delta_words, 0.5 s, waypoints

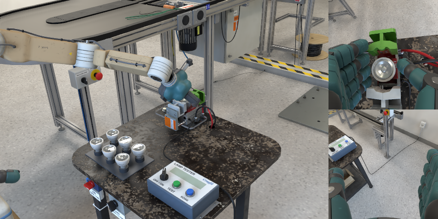R -370 482 495, 87 50 3, -2 8 -100, 156, tips 0 -96 181, 43 93 184, 14 93 184, -14 93 184, -43 93 184. L 55 665 1276, 37 74 56, 69 19 -70, 53, tips 0 41 180, 43 -38 184, 14 -38 184, -14 -38 184, -43 -38 184. Camera 1527, -3 49 87, 100 6 0

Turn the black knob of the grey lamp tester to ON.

R tipaway 0 L left 3 up 60 near 13 tipnear 1 cw 4 tipleft 1 open 2t500501500i500499500m500499500r500499500l500499500
